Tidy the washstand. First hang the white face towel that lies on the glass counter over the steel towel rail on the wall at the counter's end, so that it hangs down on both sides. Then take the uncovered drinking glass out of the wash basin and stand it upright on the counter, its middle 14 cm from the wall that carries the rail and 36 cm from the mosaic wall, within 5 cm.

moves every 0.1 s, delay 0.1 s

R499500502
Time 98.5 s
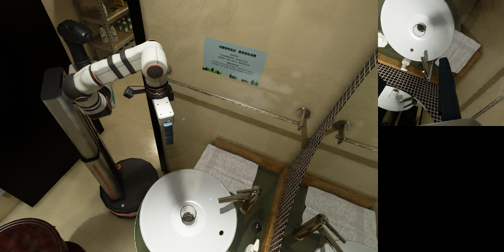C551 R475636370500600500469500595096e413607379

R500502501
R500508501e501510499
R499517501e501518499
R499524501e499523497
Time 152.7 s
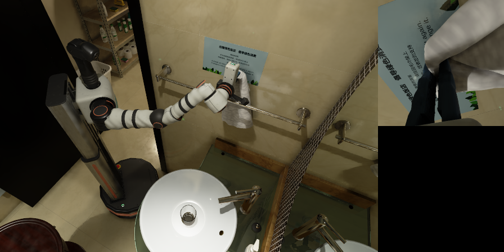C551 R550641439549510586495599491008e466673405

hold
hold
hold
hold
hold
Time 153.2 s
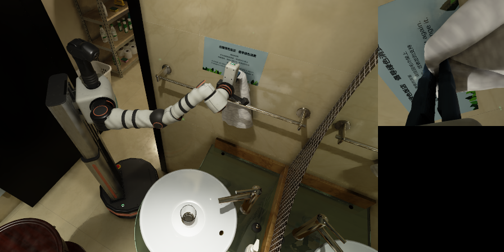C551 R550641439549510586495599491008e466673405

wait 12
R494496488497502501500
R490494474495504502500
R487494461494504503500
R485496454493505504500
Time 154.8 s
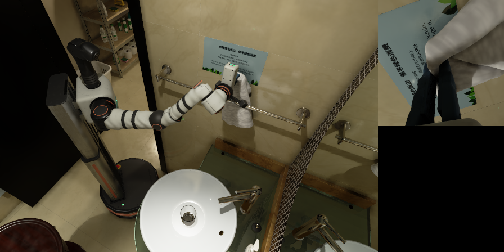C551 R547640429553516583492599486008e465671400

R484505452492506505500
R485515454491507506500
R490526461491506507500
R493535470491506508500
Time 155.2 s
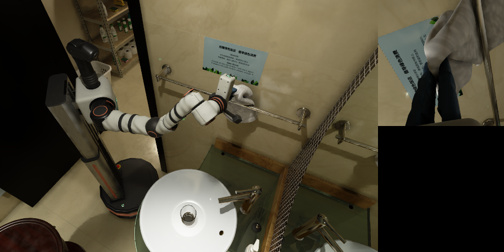C551 R542646408559529575482596477008e463674391

R495538483491504507500
R496537493492502506500
R498536500492501506500
R500535504492500506500
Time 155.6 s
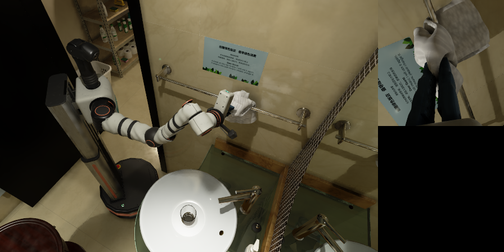C551 R541662403559543568472590467008e461684387

R501536505493500507500
R500536505493500506500
R498531504494500505500
R498524502495500504500
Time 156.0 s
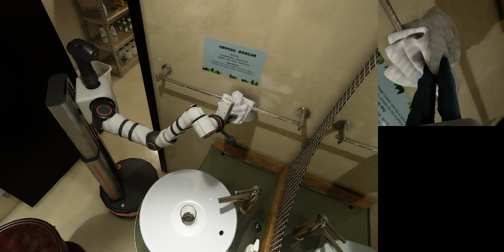C551 R542677405555554564465584458008e461691387

R498513501497500503500
hold
hold
R498499501499500500500
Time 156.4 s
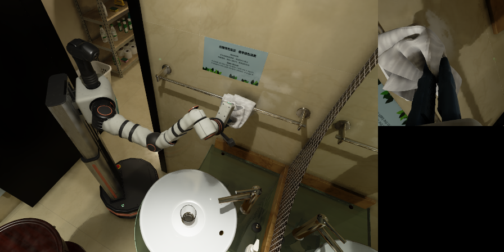C551 R542681405553557563463582457008e461692387

hold
hold
hold
hold
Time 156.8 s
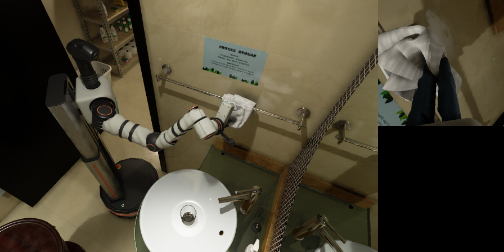C551 R542681405553557562463582456008e461692388

hold
hold
hold
hold
